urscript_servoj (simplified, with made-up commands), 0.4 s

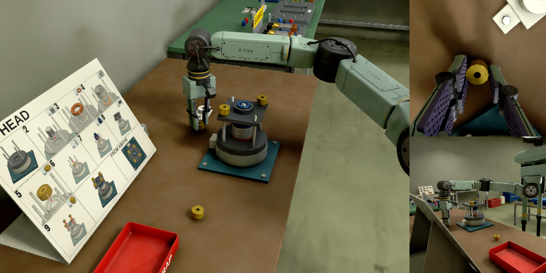R joints 58 97 -90 70 -83 92 -126, 801 -246 33, 0 0 -100, -68 -74 0, 26. Torso joints 616. Base. Camera 451 713 643, 28 -79 -55, -95 -32 -1
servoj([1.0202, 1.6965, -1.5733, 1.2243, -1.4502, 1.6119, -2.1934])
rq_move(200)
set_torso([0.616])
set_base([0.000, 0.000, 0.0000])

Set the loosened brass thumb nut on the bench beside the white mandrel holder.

servoj([1.0230, 1.6933, -1.5760, 1.2304, -1.4528, 1.6066, -2.1906])
rq_move(176)
set_base([0.000, 0.000, -0.0001])
